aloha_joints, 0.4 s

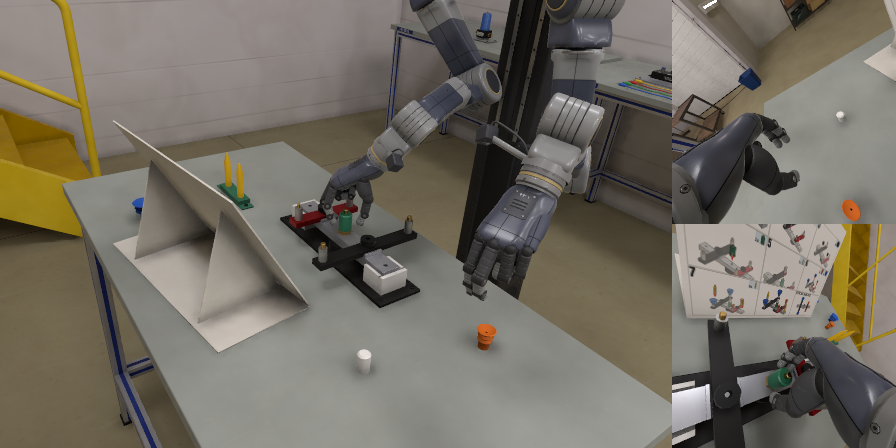R joints 71 -36 -92 84 -71 -73 72, 378 -2 85, 0 0 -100, 75 -66 0, 37, tips 15 21 124, 24 73 125, 6 73 125, -10 41 62, -21 40 57. L joints 70 12 -37 109 18 -83 -14, 420 398 195, 0 0 -100, -97 -24 0, 44, tips 15 -17 124, 23 -76 126, 6 -76 125, -10 -40 66, -21 -39 59. Torso joints 770. Base. Camera 962 791 635, -50 -71 -50, -83 55 5
[1.227, 0.210, -0.640, 1.901, 0.316, -1.442, -0.252, 0.46, 0.015, -0.017, 0.124, 0.023, -0.076, 0.126, 0.006, -0.076, 0.125, -0.010, -0.040, 0.066, -0.021, -0.039, 0.059, 1.234, -0.624, -1.600, 1.471, -1.233, -1.266, 1.259, 0.39, 0.015, 0.021, 0.124, 0.024, 0.073, 0.125, 0.006, 0.073, 0.125, -0.010, 0.041, 0.062, -0.021, 0.040, 0.057, 0.770, 0.000, 0.000, 0.000]

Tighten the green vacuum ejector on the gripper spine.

[1.227, 0.212, -0.640, 1.896, 0.318, -1.439, -0.253, 0.46, 0.015, -0.018, 0.124, 0.024, -0.077, 0.126, 0.006, -0.077, 0.125, -0.010, -0.040, 0.066, -0.021, -0.039, 0.058, 0.722, -0.279, -1.224, 1.741, -0.482, -1.039, 0.370, 0.39, 0.015, 0.020, 0.124, 0.024, 0.074, 0.125, 0.006, 0.073, 0.125, -0.010, 0.041, 0.065, -0.021, 0.040, 0.059, 0.770, 0.000, 0.000, 0.000]
